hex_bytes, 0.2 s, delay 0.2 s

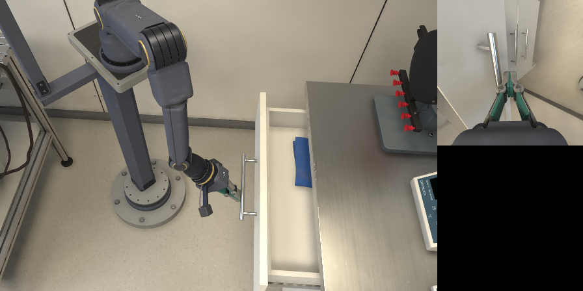R 71 937 463, 63 77 -4, -77 63 5, 0. Camera 1725, 2 83 55, 100 -2 0

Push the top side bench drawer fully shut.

80265A96D800800800FFF
